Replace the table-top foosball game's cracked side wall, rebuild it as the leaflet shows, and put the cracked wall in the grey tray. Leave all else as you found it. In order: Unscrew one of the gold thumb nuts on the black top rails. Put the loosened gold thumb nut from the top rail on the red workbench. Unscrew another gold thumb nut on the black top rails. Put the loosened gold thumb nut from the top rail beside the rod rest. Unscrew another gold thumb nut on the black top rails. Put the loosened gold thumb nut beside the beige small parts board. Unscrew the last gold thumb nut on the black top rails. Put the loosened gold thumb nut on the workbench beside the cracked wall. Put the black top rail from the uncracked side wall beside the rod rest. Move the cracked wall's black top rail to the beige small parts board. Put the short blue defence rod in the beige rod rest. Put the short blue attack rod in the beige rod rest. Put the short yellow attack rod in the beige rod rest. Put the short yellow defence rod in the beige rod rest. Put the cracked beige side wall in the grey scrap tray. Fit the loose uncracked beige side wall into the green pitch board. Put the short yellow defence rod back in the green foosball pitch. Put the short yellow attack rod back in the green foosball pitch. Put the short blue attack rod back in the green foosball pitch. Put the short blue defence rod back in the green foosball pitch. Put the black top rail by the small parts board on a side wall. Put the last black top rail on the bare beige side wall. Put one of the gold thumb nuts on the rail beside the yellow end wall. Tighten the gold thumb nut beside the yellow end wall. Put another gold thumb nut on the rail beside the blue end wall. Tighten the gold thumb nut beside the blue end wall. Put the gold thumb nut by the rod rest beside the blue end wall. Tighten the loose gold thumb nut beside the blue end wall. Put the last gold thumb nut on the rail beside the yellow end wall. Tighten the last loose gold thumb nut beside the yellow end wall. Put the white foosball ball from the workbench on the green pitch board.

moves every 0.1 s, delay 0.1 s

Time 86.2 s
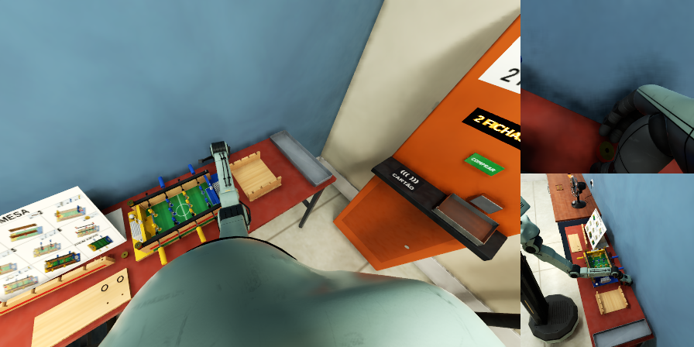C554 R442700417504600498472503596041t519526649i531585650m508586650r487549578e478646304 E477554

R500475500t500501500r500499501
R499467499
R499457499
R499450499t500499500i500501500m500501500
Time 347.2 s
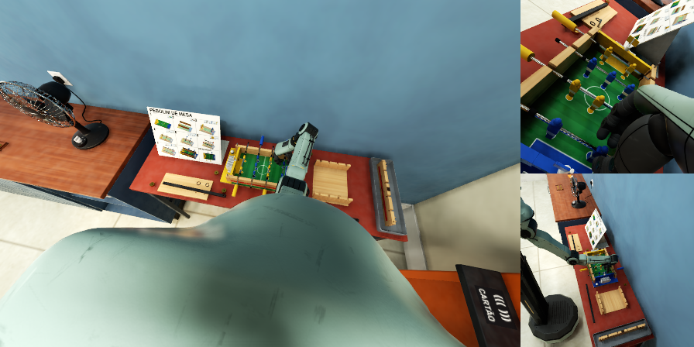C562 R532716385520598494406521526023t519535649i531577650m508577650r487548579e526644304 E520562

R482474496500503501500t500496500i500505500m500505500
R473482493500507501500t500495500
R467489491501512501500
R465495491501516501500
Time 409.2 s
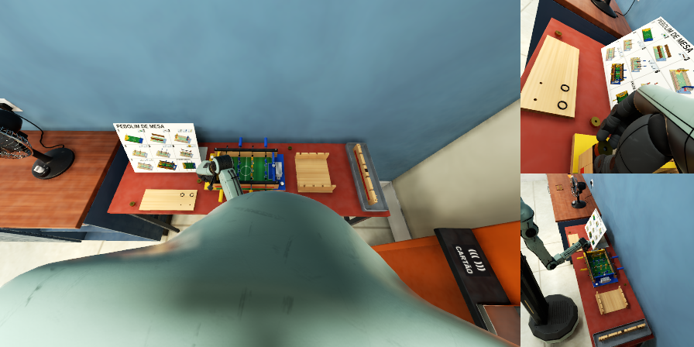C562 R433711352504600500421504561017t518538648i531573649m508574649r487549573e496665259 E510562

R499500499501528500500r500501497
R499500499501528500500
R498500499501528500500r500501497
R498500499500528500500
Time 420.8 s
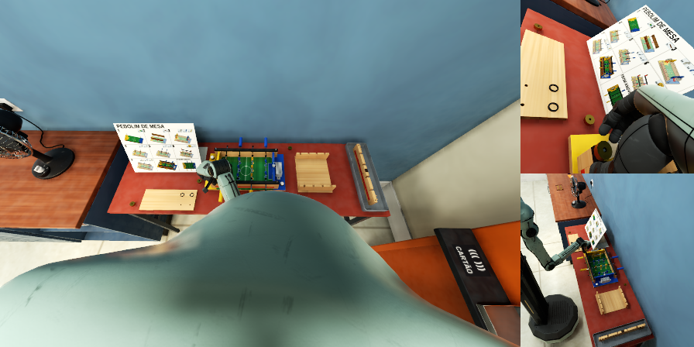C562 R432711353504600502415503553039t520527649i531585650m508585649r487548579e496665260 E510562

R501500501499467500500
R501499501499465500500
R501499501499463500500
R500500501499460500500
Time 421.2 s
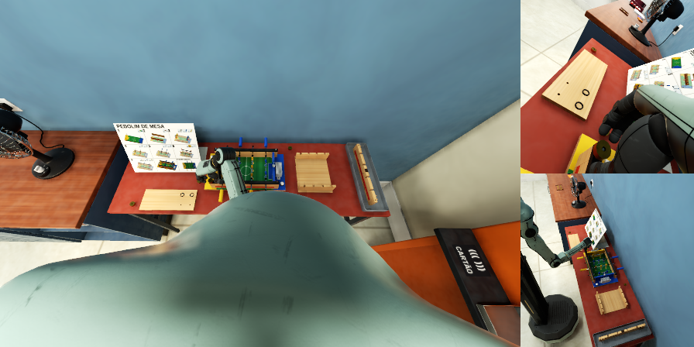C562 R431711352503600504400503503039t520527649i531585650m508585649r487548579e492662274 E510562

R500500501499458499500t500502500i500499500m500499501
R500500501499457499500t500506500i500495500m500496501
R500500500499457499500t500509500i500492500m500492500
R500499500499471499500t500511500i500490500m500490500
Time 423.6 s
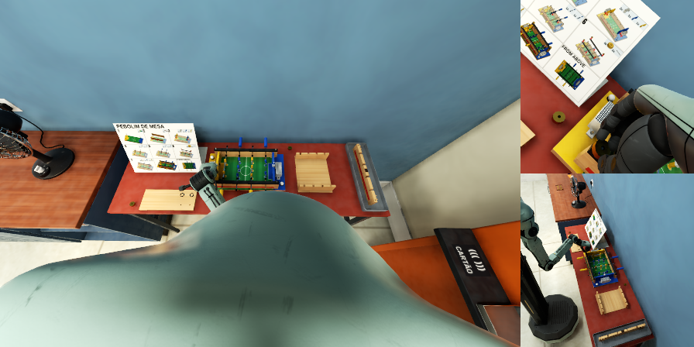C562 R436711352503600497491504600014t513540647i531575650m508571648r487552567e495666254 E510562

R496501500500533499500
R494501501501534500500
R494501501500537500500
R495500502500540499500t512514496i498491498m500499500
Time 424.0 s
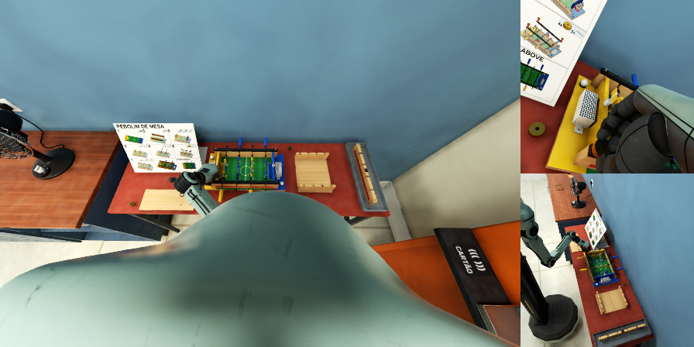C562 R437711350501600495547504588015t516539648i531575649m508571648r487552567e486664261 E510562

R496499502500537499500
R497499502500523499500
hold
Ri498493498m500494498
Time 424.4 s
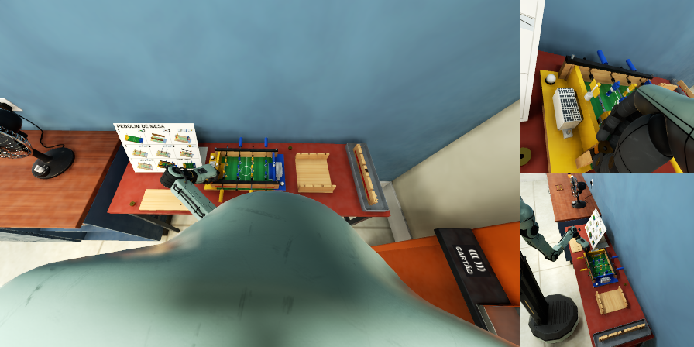C562 R436711349500600496574503567017t521538649i531574650m508574650r487552567e478661267 E510562

hold
R500500501500504500500
R500500501500517500500
R500500501500526500500t505511497i499495498m500496498
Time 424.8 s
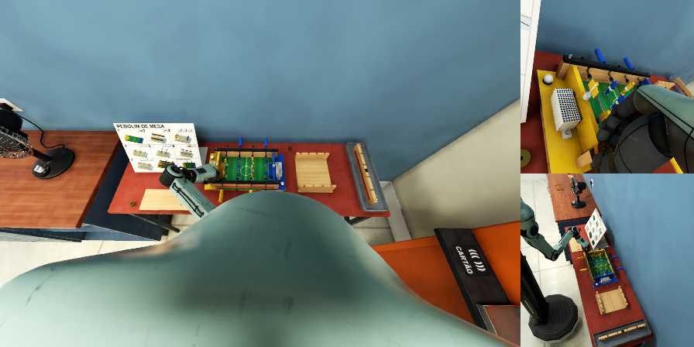C562 R436711349499600496581503559017t520538649i530574650m508574650r487552567e475659270 E510562

R500500500500518500500t502503499i500498499m500499499
Rt498499500i500501500m500499500
Rm500499500
Rt497499500i500502500m499500500
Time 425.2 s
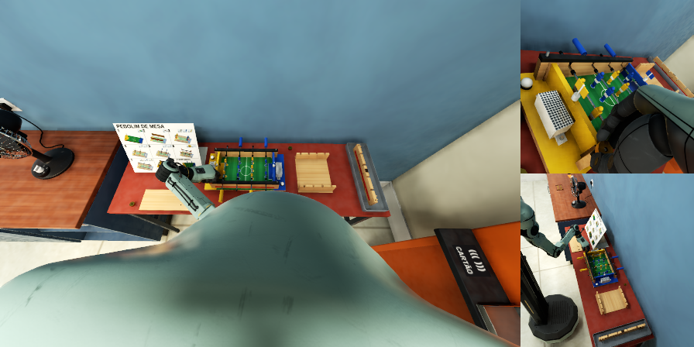C562 R436711348499600496589503545020t523537649i530575650m508576650r487552567e472657273 E510562

Rt498499500i500502500m500501500
Rt498497500i500504500m500504500
Rt498493499i500507500m500507499r500498504
R500500500t498490499i500508500m500509499r500498506
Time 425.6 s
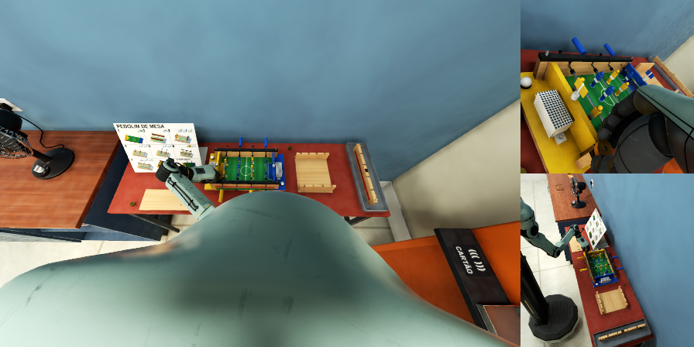C562 R436711348499600496589503545027t521533649i530579650m508579650r487552568e472657273 E510562

Rt499493500m500506500r500499506
Rr500499507
Rr500499506
Rr500498505
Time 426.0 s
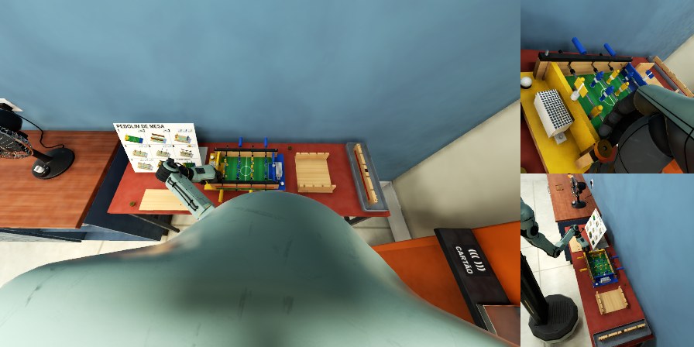C562 R436711348499600496589503545040t520526649i530585650m508585650r487549577e472657273 E510562

hold
hold
R500491500r500500501
R499482501t500499500i500502500m500502500
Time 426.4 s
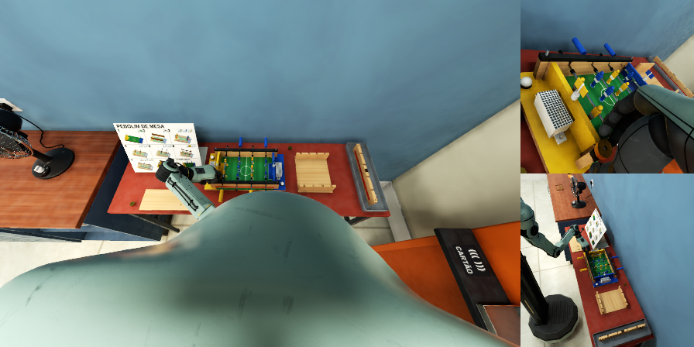C562 R436709348499600496589503545040t520526649i530585650m508585650r487548579e472657273 E510562

R492483504500497500500
R486489506499492500500
R486495506499487500500
R488498505500483500500
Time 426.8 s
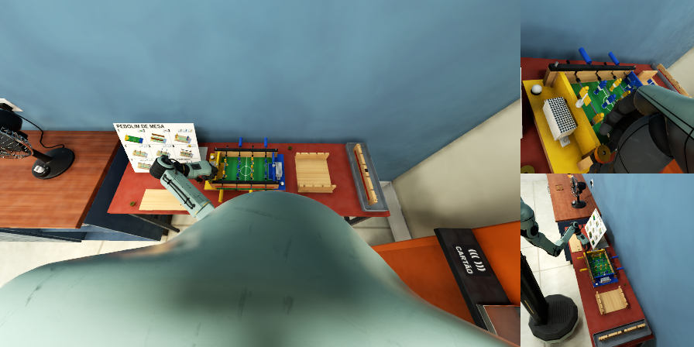C562 R432704350499600495585504553043t520526649i531587650m508587650r487548580e470656274 E510562

R488499505501481500500
R487500505501481500500
R485500505500481500500
R483500506500481501500
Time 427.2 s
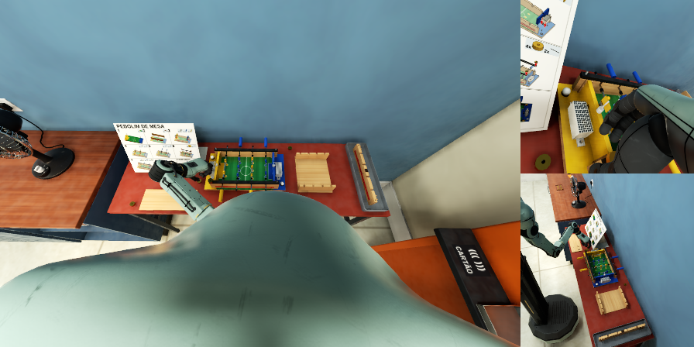C562 R425704354501600495564503577043t520525649i531587650m508587650r487548580e471657272 E510562

R483501506500481501500
R485501506501482501500
R487502505501482501500
R488505504500482501500
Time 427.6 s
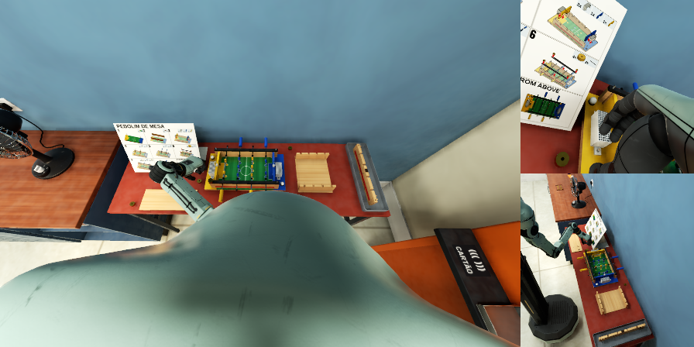C562 R419704357502600496543503590043t520525649i530587650m508587650r487548580e472658271 E510562

R487510505500483501500
R486518506500486500500
R490532505
R495543503501498501500
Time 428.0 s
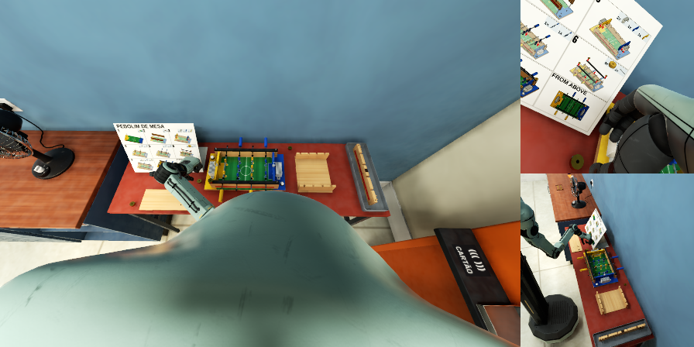C562 R412710360503600496521504598043t520525649i531587650m508587650r487548580e473658271 E510562

R499539500
R501527499
R502514499
hold
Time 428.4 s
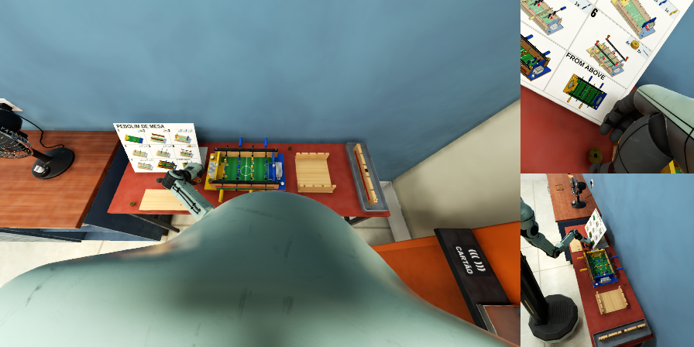C562 R412725361503600496520503598043t520525649i531587650m508587650r487548580e472658272 E510562

hold
hold
R500508500
R501516500
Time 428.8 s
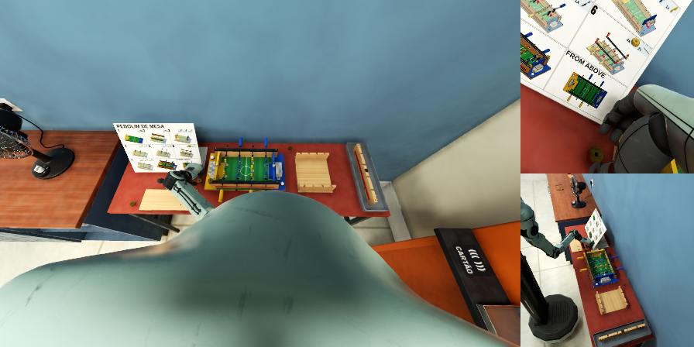C562 R412727361502600496520503598043t520525649i531587650m508587650r487548580e472658272 E510562

R501517500
R500513501
hold
R500501500
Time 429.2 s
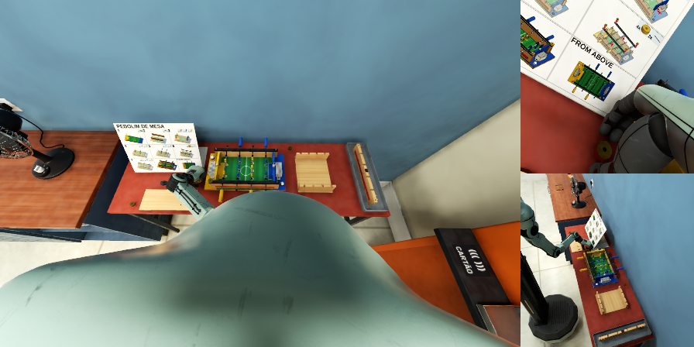C562 R412733361502600496520503598043t520525649i531587650m508587650r487548580e472657273 E510562

hold
Rt500502500i500499500m500498500
Rt500506500i500495500m500495500
Rt500509500i500492500m500492500
Rt500511500i500490500m500490500
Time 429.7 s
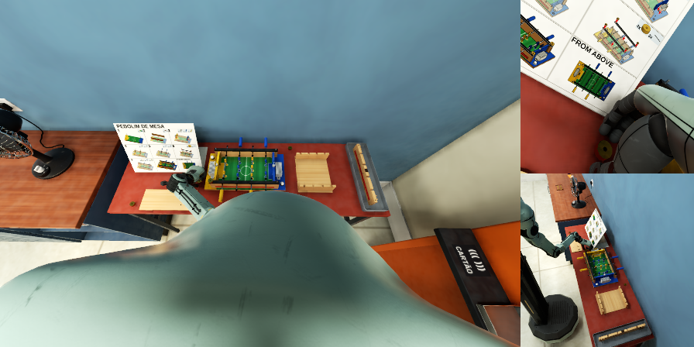C562 R412733361502600497520503598036t520529649i531584650m508584650r487548580e472657273 E510562

Rt500509500i500489500m500490500
Rt500503499i500498499m500498499r500500499
Rt500507498i500497499m500497498r500500497
Rt501512496i499497498m500495497r500500496
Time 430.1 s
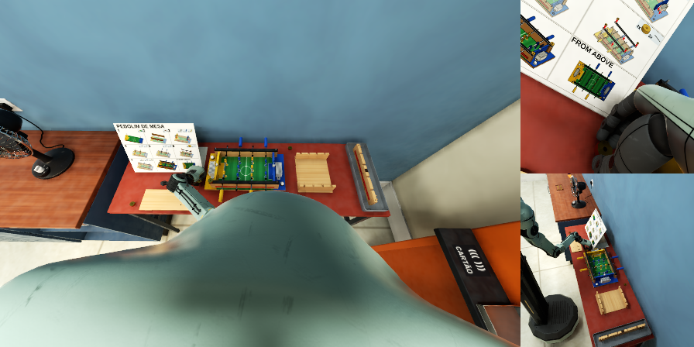C562 R412733361502600497520503598021t520536649i531576650m508576650r487548579e471657273 E510562

Ri499495499
Ri499495499m500494498r500500497
R501500501r500500497
Rt500510497i499494498m500493498r500500497
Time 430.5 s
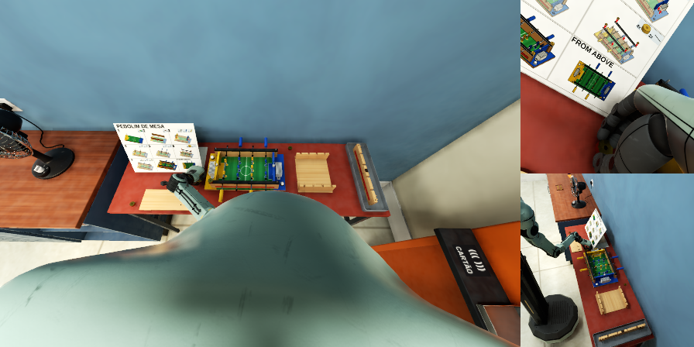C562 R412733361502600497520503598018t521539648i531576649m508576649r487548576e472657273 E510562

R500500500r500501497
Rt500511497r500501497
Rr500501497
Rr500501497
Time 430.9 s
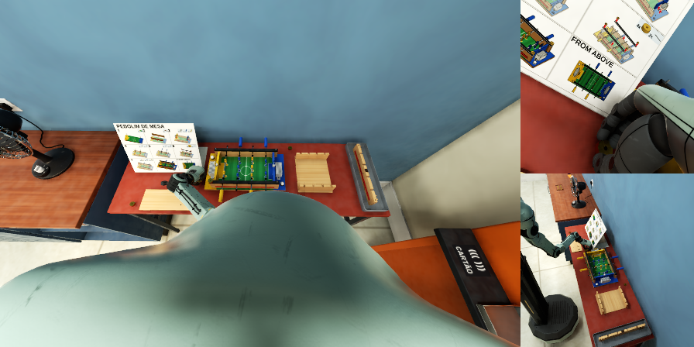C562 R412733361502600497520503598017t521539648i530575649m508575649r487549571e472657273 E510562

hold
R500499500
R500493500r500501498
R500487500
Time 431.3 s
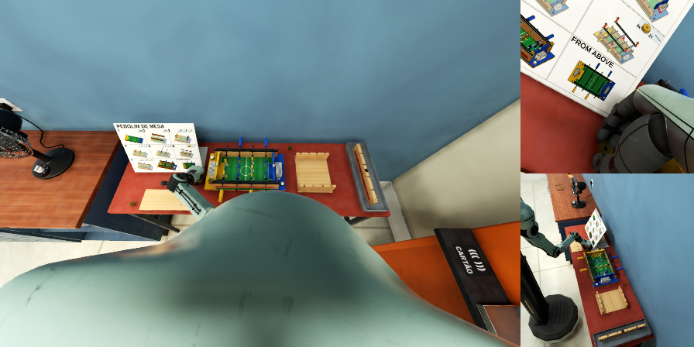C562 R412732361502600496520503598017t521539648i530575649m508575649r487550569e472657272 E510562

R500483500
R501483500
R501490500
hold
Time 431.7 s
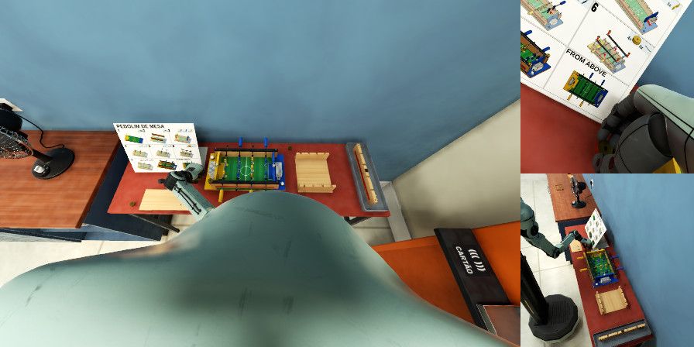C562 R412725361502600497520503598017t521539648i530575649m508575649r487551567e473658272 E510562

hold
hold
R500488500
R500476500
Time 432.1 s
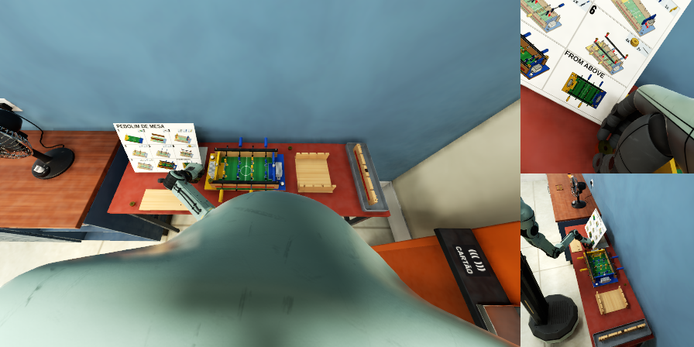C562 R413723361502600497520503598017t521539648i530575649m508575649r487551567e473658271 E510562

R500463500
R502455500
R513455500
R525461499499498500500t499512497r500501500
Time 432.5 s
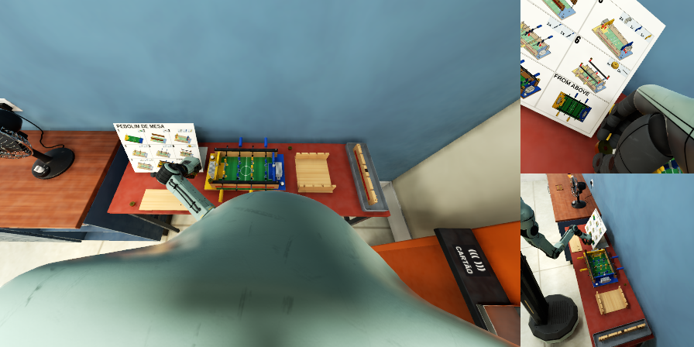C562 R415706361502600497520503598017t521539648i530575649m508575649r487551567e475659271 E510562

R528474497499491500500
R528487497500485499500
R535495497500482499500
R543498497500481500500
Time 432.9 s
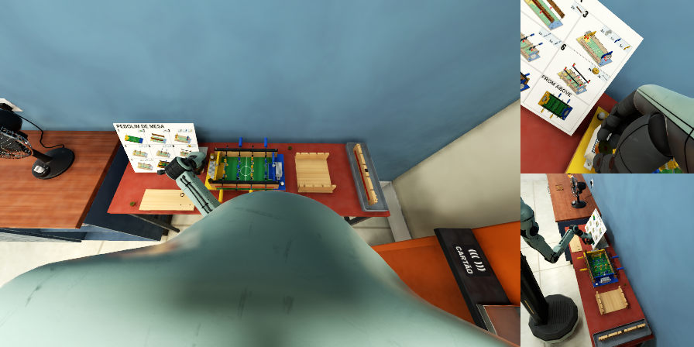C562 R425698360503600497504503600017t520539648i530575649m508575649r487552567e482662267 E510562

R548501496500481500500
R550501496500482500500
R552501495500482500500
R552501493500482500500
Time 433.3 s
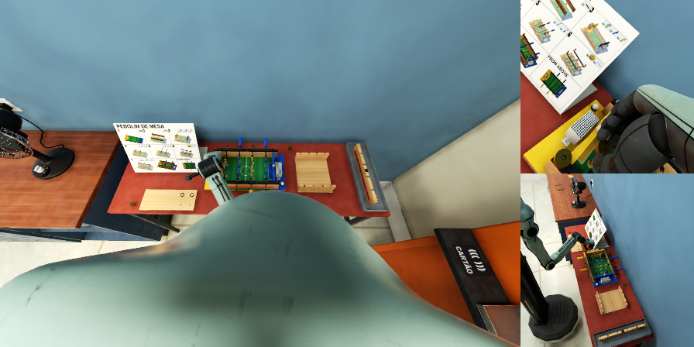C562 R449698359503600498472503596017t520539648i530575649m508575649r487552567e498666255 E510562

R551501494500482500500
R549500495500482499500
R548499496500483499500
R548499496499483499500
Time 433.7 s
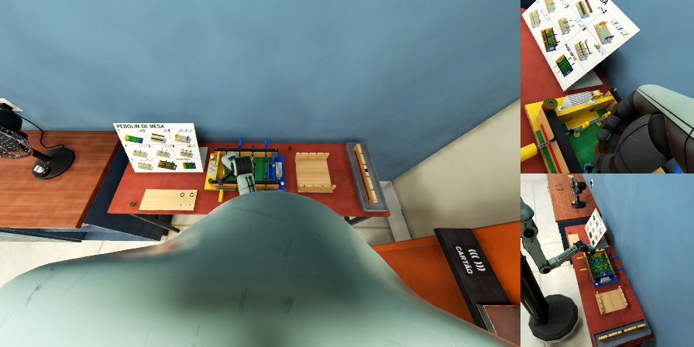C562 R470698357503600500447502585017t520539648i530575649m508575649r487552567e502666249 E510562

R549500497499482499500
R550500498499482499500
R551500497499481499500
R551501495499481499500
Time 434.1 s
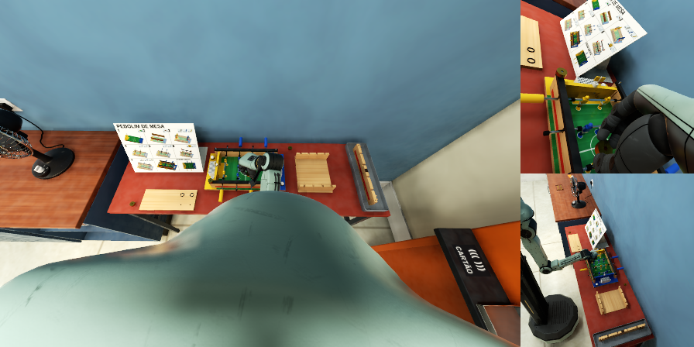C562 R491698355503600501425502567017t519539648i530575649m508575649r487552567e505666255 E510562

R550501495499482499500
R549500495499482499500
R541500496498481498500
R532501497498481498500
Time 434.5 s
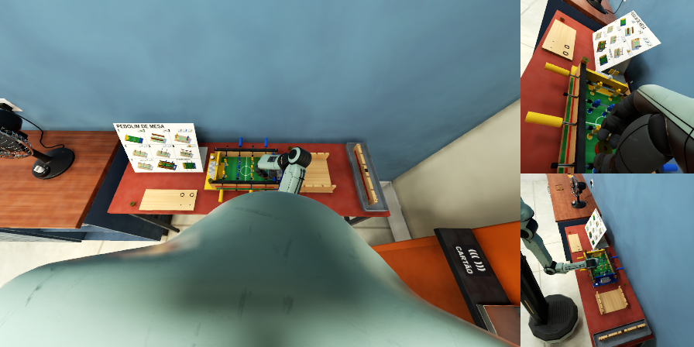C562 R511698353503600503410502543017t519539648i530575649m508575649r487552567e511664265 E510562

R529506498499487499500
R529511497499494499500
R520516497
R507517499
